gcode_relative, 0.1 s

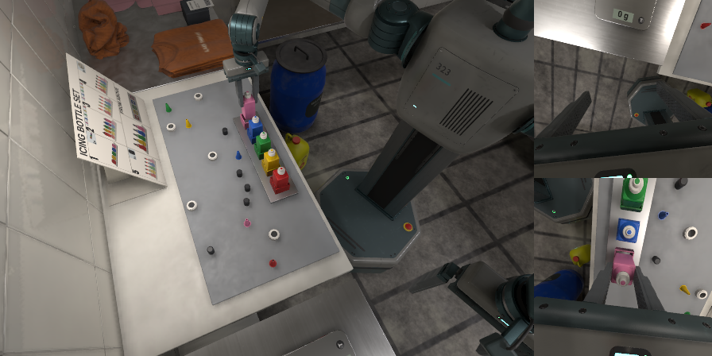R 371 -501 139, 0 0 -100, 93 -36 0, 39. L 550 261 297, 0 0 -100, 0 -100 0, 128. Base. Camera 826 55 876, -35 -35 -87, -73 69 2

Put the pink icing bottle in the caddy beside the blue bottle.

T1 G91 G1 X-0.2 Y-0.2 Z-7.4 A0.0 B0.0 C0.0 S31.4
